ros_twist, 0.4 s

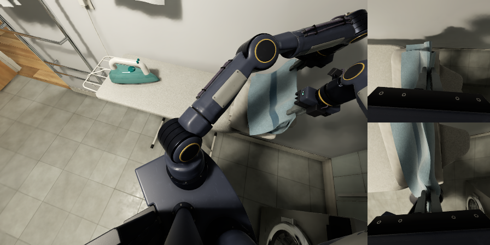R 498 119 1091, -5 18 -98, 66 -73 -17, 9. L 676 284 1091, 5 26 -96, 66 -73 -17, 8. Camera 4 57 1584, 20 39 -90, 89 -46 0

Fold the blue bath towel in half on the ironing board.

right_twist: {linear: {x: -0.073, y: 0.077, z: 0.108}, angular: {x: -0.06, y: -0.08, z: 0.06}}
right_gripper: {position: 0.005}
left_twist: {linear: {x: -0.084, y: 0.082, z: 0.107}, angular: {x: -0.07, y: -0.07, z: 0.04}}
left_gripper: {position: 0.005}
